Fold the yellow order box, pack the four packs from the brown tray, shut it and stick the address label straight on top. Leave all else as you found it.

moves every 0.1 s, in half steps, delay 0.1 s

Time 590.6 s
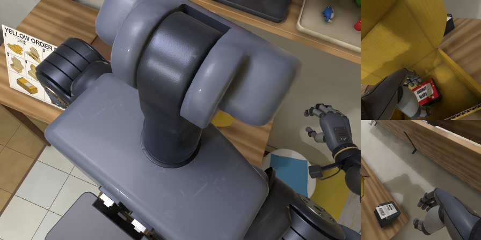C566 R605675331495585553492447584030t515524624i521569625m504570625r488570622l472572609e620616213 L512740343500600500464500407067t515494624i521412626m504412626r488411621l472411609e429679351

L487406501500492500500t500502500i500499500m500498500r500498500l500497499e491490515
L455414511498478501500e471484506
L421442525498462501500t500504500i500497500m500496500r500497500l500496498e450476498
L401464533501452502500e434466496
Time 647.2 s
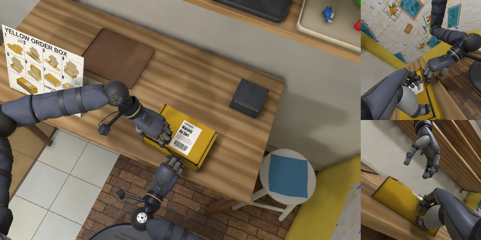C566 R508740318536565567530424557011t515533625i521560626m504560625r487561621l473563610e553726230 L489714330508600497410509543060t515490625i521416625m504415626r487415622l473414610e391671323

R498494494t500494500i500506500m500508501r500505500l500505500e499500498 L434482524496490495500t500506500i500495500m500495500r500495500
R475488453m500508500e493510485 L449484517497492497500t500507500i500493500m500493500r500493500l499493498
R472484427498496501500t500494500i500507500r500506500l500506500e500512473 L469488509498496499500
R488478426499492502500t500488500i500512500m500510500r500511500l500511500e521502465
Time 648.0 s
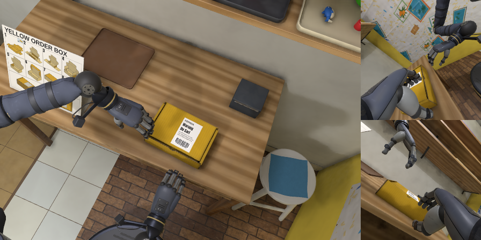C566 R507734298528568568526426562043t515518625i521576626m504576626r487576622l473579609e561725221 L476710335513599495408514536079t515500625i521406625m504406626r487405622l473406607e376670318

R514486469496492501500t500485500i500515500m500515500r500515500l500511500
R506494486t500483499i500517499m500516499r500517500l500512499
Rt500489499
R501502502500500500500l500505498
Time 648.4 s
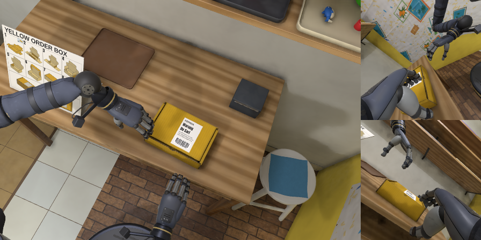C566 R509732293524569568523428565074t515502624i521592626m504592625r487593622l473592608e568721216 L475710335513599495408514536079t515500625i521406625m504406626r487405622l473407608e376669318

Rt500498500i500501500
hold
Rl499502499
hold
R499498498
hold
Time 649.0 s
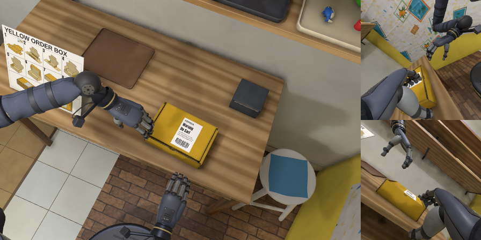C566 R509732293524569568523428565080t515499624i521594625m504594625r487595622l473593608e568720216 L475710335513599495408514536079t515500625i521406625m504406626r487405622l473407608e376669318

R499500498
hold
hold
hold
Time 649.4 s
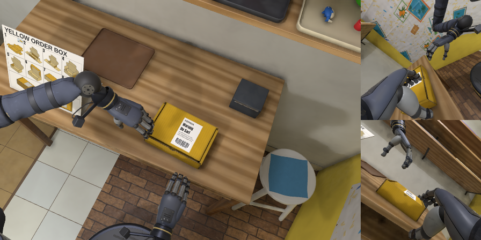C566 R509732293524569568523428565080t515499624i521594625m504594625r487595622l473592608e568721216 L475710335513599495408514536079t515500625i521406625m504406626r487405622l473407608e376669318

hold
hold
hold
hold
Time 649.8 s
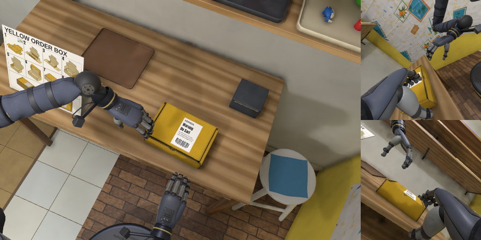C566 R509732293524569568523428565080t515499624i521594625m504594625r487595622l473592608e568721216 L475710335513599495408514536079t515500625i521406625m504406626r487405622l473407608e376669318

hold
hold
hold
hold
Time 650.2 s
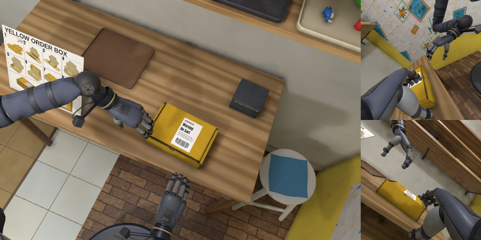C566 R509732293524569568523428565080t515499624i521594625m504594625r487595622l473592608e568721216 L475710335513599495408514536079t515500625i521406625m504406626r487405622l473407608e376669318

done
